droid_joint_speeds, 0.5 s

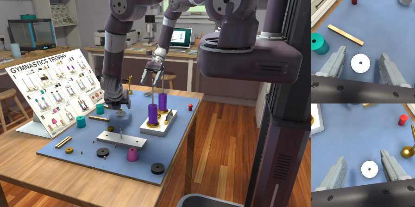R joints 34 77 12 71 50 56 23, 454 -284 87, 11 70 -71, 99 -17 -1, 68. L joints -10 67 35 65 107 40 17, 495 -26 58, 24 -67 -71, -94 -33 0, 68. Torso joints 807. Base. Camera 41 790 471, 30 -86 -40, -94 -33 0

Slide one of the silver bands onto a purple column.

[0.01, 0.30, -0.36, 0.08, 0.04, -0.04, -0.04, 0.27, 0.00, -0.01, 0.00, 0.01, 0.00, 0.00, 0.00, 0.28, -0.004, 0.000, 0.000, 0.000]
